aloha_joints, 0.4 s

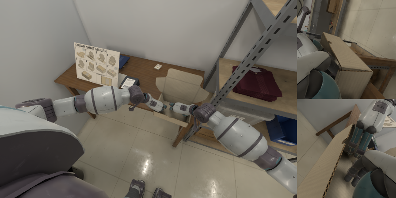R joints 41 42 -65 106 41 -38 -30, 583 -40 24, 46 -2 -89, 14 99 5, 71, tips 20 12 153, 30 103 154, 5 103 155. L joints 36 50 -60 110 56 -35 -66, 570 114 39, 62 -4 -78, 16 98 8, 19, tips 22 -41 152, 29 -82 154, 6 -78 153. Torso joints 565. Base. Camera 98 24 757, 56 20 -80, 33 -94 0
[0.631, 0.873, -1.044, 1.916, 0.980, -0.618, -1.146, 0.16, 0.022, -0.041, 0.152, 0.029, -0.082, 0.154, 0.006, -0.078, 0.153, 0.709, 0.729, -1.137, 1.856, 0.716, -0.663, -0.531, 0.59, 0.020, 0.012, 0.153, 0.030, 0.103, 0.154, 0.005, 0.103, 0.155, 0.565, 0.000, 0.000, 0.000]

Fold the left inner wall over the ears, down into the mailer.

[0.636, 0.882, -1.043, 1.917, 0.988, -0.616, -1.153, 0.00, 0.025, -0.070, 0.141, 0.029, -0.062, 0.148, 0.006, -0.068, 0.150, 0.706, 0.730, -1.145, 1.834, 0.738, -0.630, -0.551, 0.46, 0.033, 0.019, 0.154, 0.032, 0.099, 0.155, 0.005, 0.103, 0.155, 0.564, 0.000, 0.000, -0.001]
